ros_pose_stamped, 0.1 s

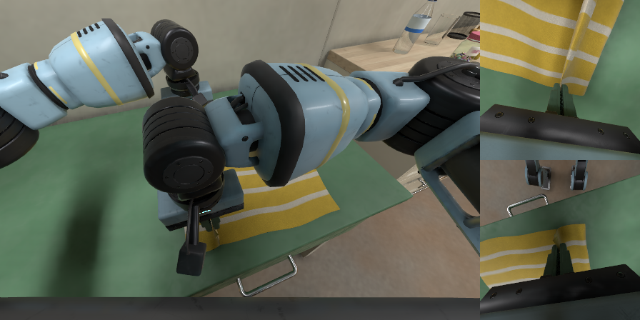R 331 52 909, 0 -1 -100, -30 95 -1, 3. L 594 122 907, 0 -1 -100, -31 95 -1, 3. Base. Head 0 51. Camera 211 -1 1244, 63 0 -78, 0 -100 0
right_pose: {position: {x: 0.3310, y: 0.0521, z: 0.9086}, orientation: {x: 0.153, y: -0.988, z: 0.007, w: 0.003}}
right_gripper: {position: 0.0029}
left_pose: {position: {x: 0.5937, y: 0.1222, z: 0.9067}, orientation: {x: 0.159, y: -0.987, z: 0.003, w: 0.002}}
left_gripper: {position: 0.0028}
base: {forward: 0.0000, left: 0.0000, turn_left: 0.000}
head: {pan: 0.001, tilt: 0.890}

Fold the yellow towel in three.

right_pose: {position: {x: 0.3301, y: 0.0527, z: 0.9089}, orientation: {x: 0.153, y: -0.988, z: 0.007, w: 0.003}}
right_gripper: {position: 0.0059}
left_pose: {position: {x: 0.5929, y: 0.1228, z: 0.9073}, orientation: {x: 0.159, y: -0.987, z: 0.004, w: 0.002}}
left_gripper: {position: 0.0055}
base: {forward: 0.0061, left: -0.0193, turn_left: 0.000}
